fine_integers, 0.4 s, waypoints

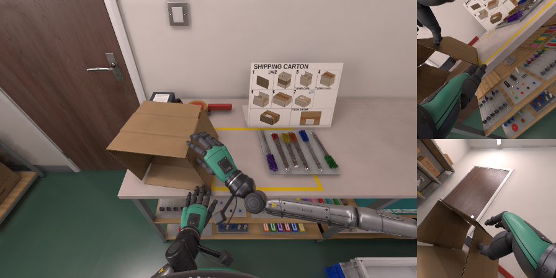R 436 36 981, 65 57 -50, 37 34 87, 57, tips 15 27 124, 22 93 128, 4 105 127, -14 106 123, -28 103 103. L 304 23 784, 24 -3 -97, -96 15 -24, 30, tips 55 -104 74, 30 -143 95, 4 -155 100, -18 -145 97, -39 -120 89. Base. Head 0 45. Camera 92 0 1418, 69 0 -73, 0 -100 0
43571,3553,98068,9857,22019,12661,5730,1538,2701,12374,2238,9350,12773,442,10512,12725,-1418,10558,12342,-2803,10301,10301,30449,2345,78416,-19242,22550,-2678,2982,5520,-10408,7429,2957,-14282,9454,367,-15499,9951,-1809,-14522,9742,-3929,-11983,8909,0,0,0,-4,7857

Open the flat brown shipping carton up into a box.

43856,5105,97282,9871,22016,12661,5607,1669,2843,12343,2246,9528,12720,447,10517,12721,-1425,10554,12342,-2818,10394,10237,30283,2411,77858,-19498,22764,-2345,1529,5520,-10413,7422,2598,-14772,9129,451,-13746,11578,-1696,-14469,9608,-4006,-12292,8508,-5,2,1,-5,7852
